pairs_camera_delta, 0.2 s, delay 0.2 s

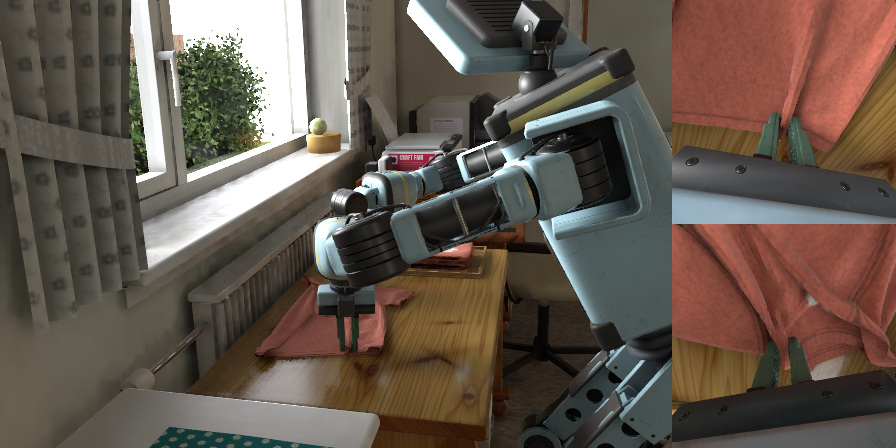R 41 153 1697, 4 97 25, -99 7 -10, 14. L 26 241 1356, 5 97 26, 100 -3 -5, 14. Base. Camera 586, -5 -97 -25

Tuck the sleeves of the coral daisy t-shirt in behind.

R: position x=+1 y=+4 z=+2 rotation rx=-0.5 ry=-0.2 rz=-0.1 grip=-4 | L: position x=+0 y=+4 z=+1 rotation rx=+0.0 ry=+0.0 rz=-0.2 grip=-4 | base forward=+0 left=+0 turn_left=+0.0
